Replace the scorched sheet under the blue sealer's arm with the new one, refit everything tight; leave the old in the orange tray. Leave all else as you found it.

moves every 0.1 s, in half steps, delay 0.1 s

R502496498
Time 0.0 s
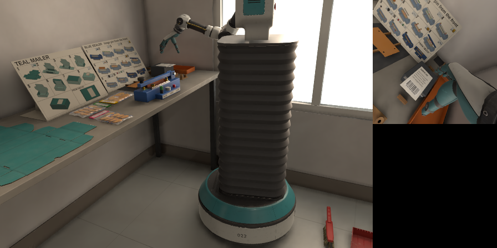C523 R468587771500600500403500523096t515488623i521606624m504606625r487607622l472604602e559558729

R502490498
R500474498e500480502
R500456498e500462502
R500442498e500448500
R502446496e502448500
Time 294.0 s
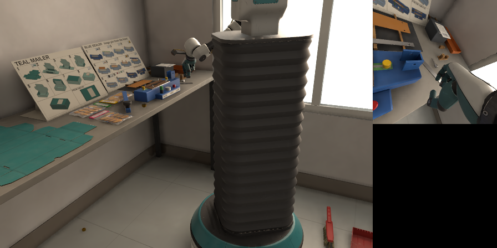C523 R499612687500600500469500595016t517525606i517569608m506544574r490540566l479539559e580531674

R561482403498464500500
R552484416500468500500
R540486431500474500500
R529490448500480500500
R519494464498486500500
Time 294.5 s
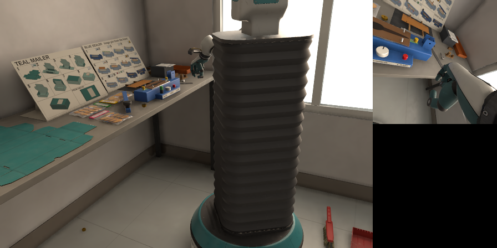C523 R511609668500600501447499585016t517525606i517569608m506544574r490540566l479539559e596529666

R510496477498492500500
hold
hold
hold
hold
hold
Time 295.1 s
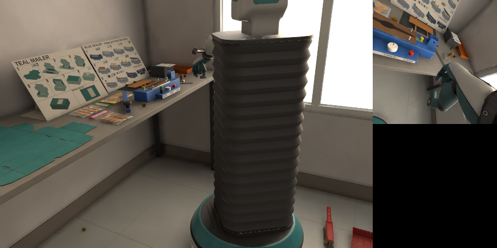C523 R513608666500600500444500583016t517525606i517569608m506544574r490540566l479539559e599529665

R498500496
hold
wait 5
Rt500499501i500501502m500500501
Rt501494509i500508511m499501512
Rt500481517i501522517m499513534
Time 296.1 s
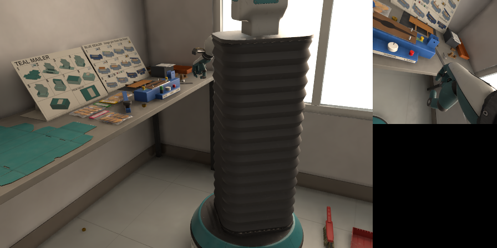C523 R513609665500600500444500583018t517524609i517571611m506543577r490540566l479539559e599530664

Rt499470516i503532514m499544548
Rt500471508i506527505m501558538
Rt498480500i504511500
Ri504505499m501527502
Rt498496499
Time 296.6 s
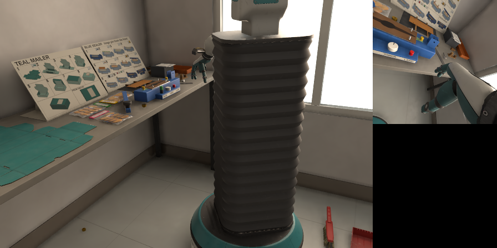C523 R513609665500600500444500583096t517490623i522603625m506600626r490540566l479539559e599530664

hold
hold
hold
R494482497t500510502i500488502m500488500
R486466497500498500500
R472466493500494498500i500494500
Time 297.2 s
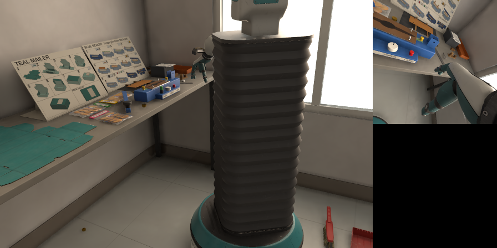C523 R512607665500600500444500583093t515492624i524599626m506600626r490540566l479539559e597527668

R459478490500492498500t500505500i500498499
R439484486500488500500t499500500i500502500
R419486483500484500500t500505501i500498501m500497500r500501498l500500499
R397486480500480500500t500501500i500498500m500499500r500501500l500500501
R379484479498476500500t500506500i500495500m500497500r500501498l500500499
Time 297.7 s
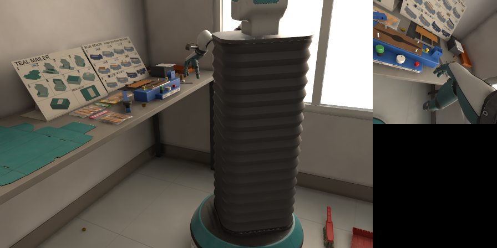C523 R498602663500600499436501576080t515500625i524595626m506593625r490540565l479539559e588536666

R370482476498474500500t500505500i500496500r500500497l501500497
R370482476500472500500t500499500i500501500m500501500r500500501l501500500
R382482475500474500500l500500501
R396482478500478500500t500496499r499500502
R411484482500482500500
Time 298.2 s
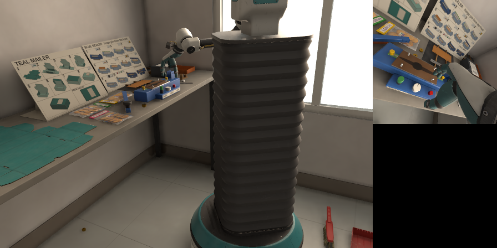C523 R467598658501600498420502560077t515501625i524593626m506593625r491540566l479539559e565554654

R427488487500486502500
R447498489498488502500
R461506492500492502500
R478516494500496500500
R490518495500498500500
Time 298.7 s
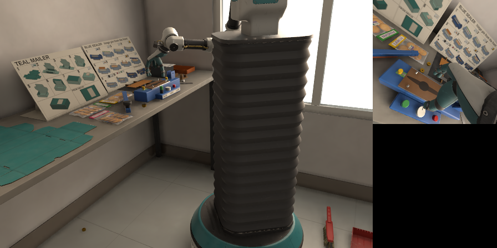C523 R452598656501600498414502552079t515500624i524594626m506594625r490540566l478539559e553558647

R498512498
hold
hold
hold
hold
hold
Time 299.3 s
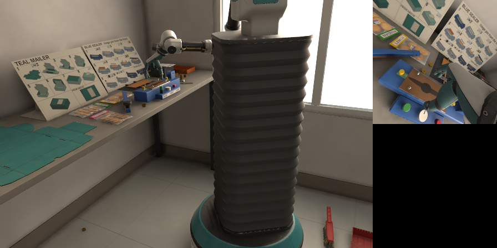C523 R452601656501600497414502551079t515500624i524594626m506594625r490540566l478539559e553559647

hold
hold
R500496498
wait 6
R502512498
R502524498502500502500
R502530498
R500526498
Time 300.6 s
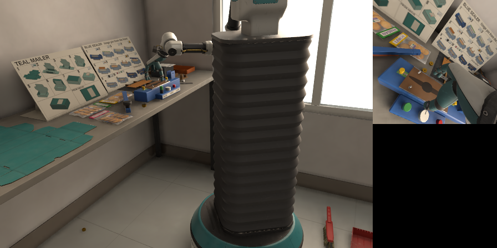C523 R452605656501600498414502551079t515500624i524594626m506594625r490540566l478539559e554560645

R498520498
R498516500
hold
R500502498
hold
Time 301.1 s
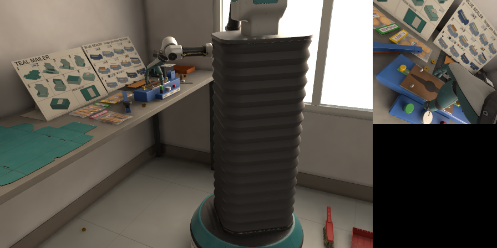C523 R452608656500600498414501551079t515500624i524594626m506594625r490540566l478539559e554560643

Rt500513500i500490500m500488500
hold
Rt500512500i500490500m500488500
Rt500505500i500501500m500498499
R502498498t500503500i500501500m500499499r500500499l501500499
R502496498t500503500m500498499r500500498
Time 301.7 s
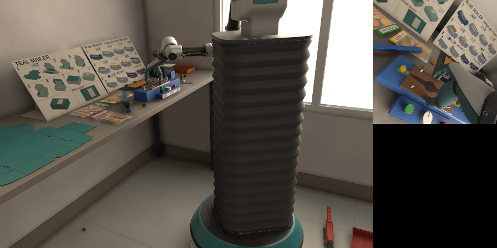C523 R452608656500600498414501551059t515512624i524587626m506586625r490540565l479539559e554560643

R502494498t500504500i500499500l500501498
R500490498t500505500m500496500r500500498
R500488498t500501500m500498500
R500486498t500502500m500498500l501500499
R500488498t500503500i500499500
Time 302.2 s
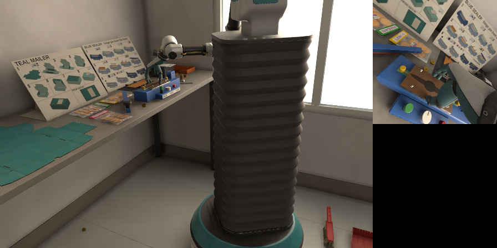C523 R452606656500600498414501551056t515514624i524586626m506585625r490540563l478540557e554560644

Rt501505500m500497500r500501499
Rt501506499i500498500m500496499
Rt501507499
Rt500513498i499490499m500489499r500500499l500500499
Rt499496501i500497500m500497501r500499504l500499503
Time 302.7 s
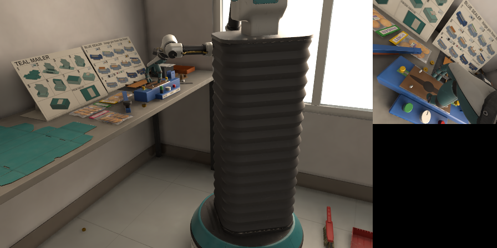C523 R452606656500600498414501551044t516522624i523582626m506580624r490541562l479540556e554560644

R496498500t499493501i500496500
R494496501t499500501i501495500m500496501
R496494500t500504500i500495500m500495500
R500490500t500505500i500494500m500495500
R500488498t500504500i500495500m500495500
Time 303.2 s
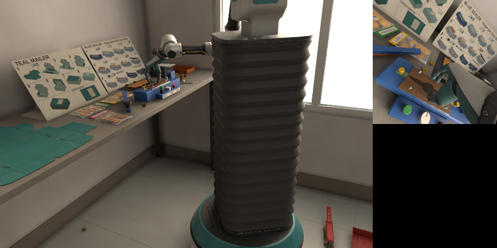C523 R451605656500600498414501551036t515523625i524575626m506573625r490540566l479539559e553560644

R500486498t500504500i500494500m500495500
R500484498t500504500i500494500m500495500
R500478498t500504500i500494500m500495500
R500464498t500505500i500494500m500495500
R500450498t500505500i500494500m500495500
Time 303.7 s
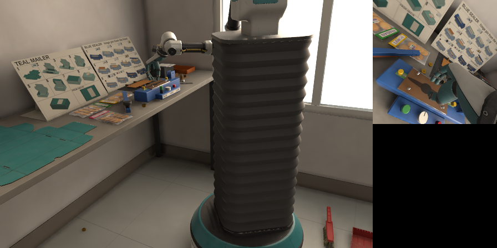C523 R451600656500600498414501551022t515528625i524565626m506565626r490540566l479539559e553559647

R500452498t500505500i500494500m500495500
R500462498t500505500i500494500m500495500
R498478498t500505500i500494500m500495500
Rt500505500i500494500m500495500
Rt500505500i500494500m500495500
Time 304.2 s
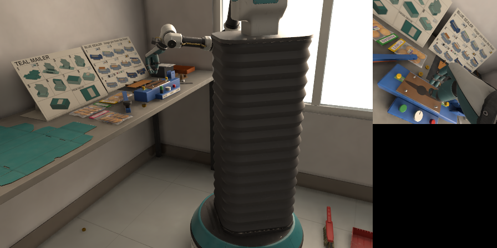C523 R451593656500600498414501551006t515536625i524556626m506558626r490540566l479539559e552557650

Rt500505500i500494500m500494500
Rt500505500m500494500
Rt500488500i500514500m500512500
Rt500475500i501525500m500525500
Rt500464499i501533500m500537499
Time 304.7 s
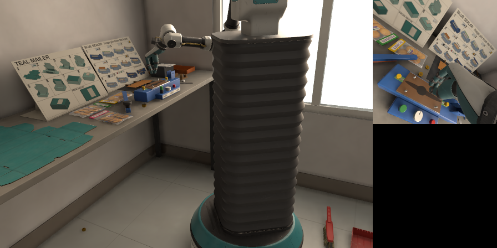C523 R451593656500600498414501551018t515530625i524563627m506564626r490540566l479539559e552557650

Rt500470499i499531499m500530499
Ri499520499
hold
Rm500502500
hold
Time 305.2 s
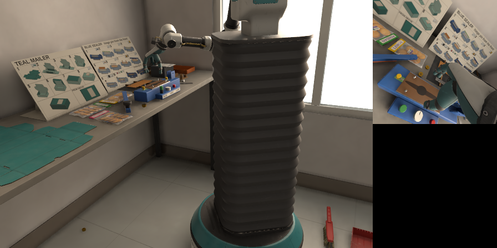C523 R451593656500600498414501551078t515500624i524594626m506594625r490540566l479539559e552557650

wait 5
R502516496
R505532494500500498500
R505538494
R502528496
hold
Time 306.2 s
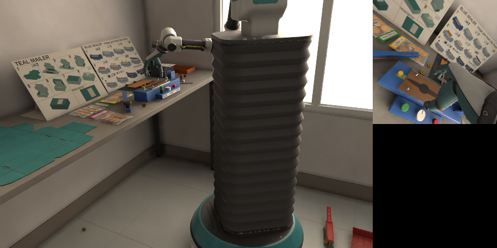C523 R452599656501600498414502551078t515500624i524594626m506594625r490540566l479539559e553559647

R500504498
R500498498
hold
hold
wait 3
R498512498
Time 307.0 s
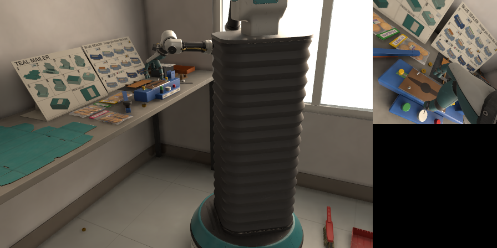C523 R452601656501600498414502551078t515500624i524594626m506594625r490540566l479539559e553559647

R498524498500500502500
R500528498
R502526498
R500520498
R500516498
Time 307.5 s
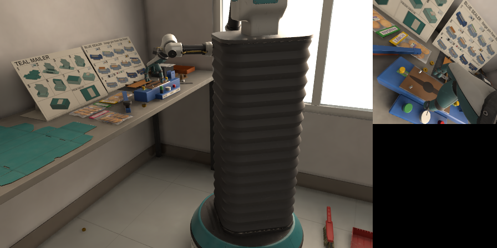C523 R452607656501600498414502551078t515500624i524594626m506594625r490540566l479539559e554560644

hold
hold
hold
Rt500513500i500489500m500488500
hold
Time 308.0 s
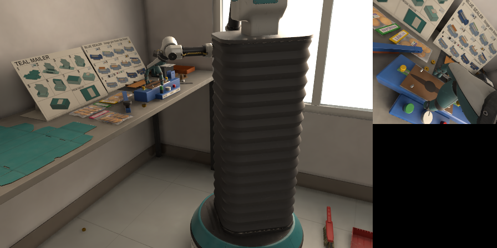C523 R452608656500600498414501551074t515502624i524592626m506592625r490540566l479539559e554560643

Rt500513500i500490500m500488500
Rt500504500i500501500m501500500
Rt500503500
R502496498t501519497i499490499m500490498r500500499l500500499
R500492498t502529494i499483498m499484497r500500497l501500498
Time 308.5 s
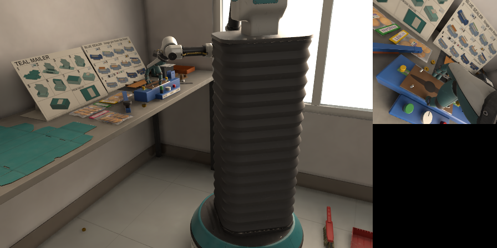C523 R452608656500600498414501551056t515514624i524585626m507586625r490540566l479539559e554560643

R500490498t502526494i499485498m499484497l501500497
R498488498t502527494i499487498r500500497
R498488498t503528494i499487499m499485497r500500497l500500498
R500488498t503530493i499486498m499484497r500500497l500501498
Rt503531493r500500497l500501498
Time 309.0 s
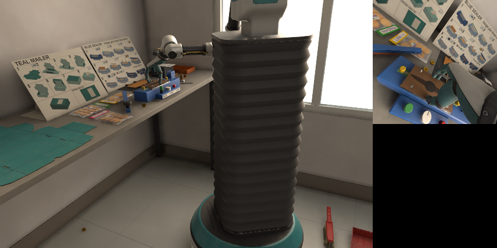C523 R452606656500600498414502551054t514514624i523582625m506584625r490540562l479539556e554560644

Rt503530493r500500497l501501498
Rt503525495i499489499m500487498l501501498
Rt502521496i499491499m500489498r500501498l500501498
R500498498t502517497i500493499m500491498r500501498l500501498
R500502498t502515498i500494500m500492499
R500508498t502514498r500501499
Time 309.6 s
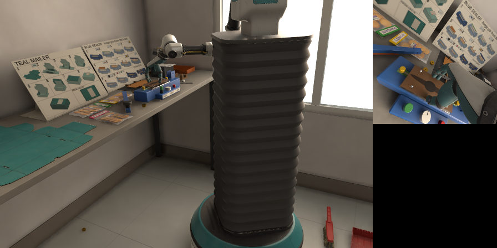C523 R452606656500600498414501551054t515515624i524582625m507585625r490541557l479541552e554560644

Rt501507499i500498500m499496499r500500501l500500501
Rt500495500i500506500m499503500r500499506l500499503
Rt500486500i500511500m500508500r500499505l501498507
Rt500484500i500512500m500509500l500498505
Rt500489500i500507500r500500502l500499504
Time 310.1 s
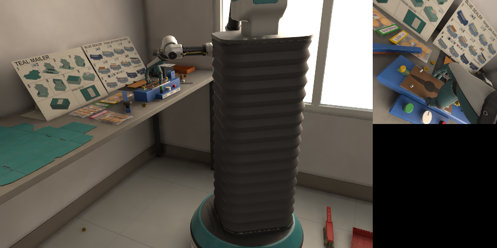C523 R452607656500600498414501551073t515504625i524592626m506591625r490540562l479539557e554560644

Rr500500502
Rl500500502
Rr500500502
hold
Rr500500502
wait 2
R498504498
R498508498t500505500i500495500m500494500
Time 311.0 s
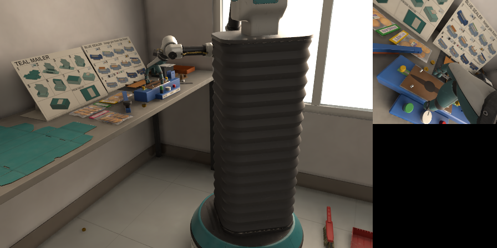C523 R452607656500600498414501551079t515500624i524594626m506594625r490540566l478539560e554560644

Rt500511500i500489500m500488500
Rt500511500m500488500
Rt500511500i500490500m500497500
Rt501505500i499500500m500498500r500500499l501500499
Rr500500498
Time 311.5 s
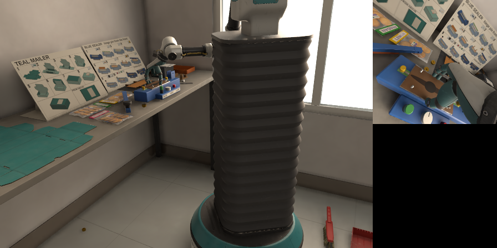C523 R451608656500600498414501551059t515511625i524584626m506585625r490540566l478539560e553560643

Rt501507499i499496499m500493499l501501498
R502500498t501508499r500501498
R502496498t500508500i500494500m500492499r500501498l500501498
R502492498t500509499
R502490498t500510499i500496500m500491499r500500498
R502488498t500511499l500500499
